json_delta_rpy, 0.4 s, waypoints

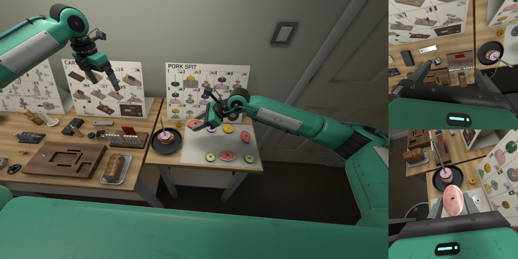R 538 30 146, 5 70 -71, 100 -8 0, 51. L 600 403 283, 0 0 -100, -33 -94 0, 110. Base. Head 5 52. Camera 131 7 622, 62 5 -79, 8 -100 0

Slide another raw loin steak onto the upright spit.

{"right": {"position": {"x": -9.8, "y": 89.9, "z": 70.2}, "rotation": {"roll": 0.6, "pitch": 0.0, "yaw": 4.4}, "grip": 0.42}, "left": {"position": {"x": 0.0, "y": 0.0, "z": -0.2}}, "base": {"forward": 0.0, "left": -0.1, "turn_left": 0.0}}
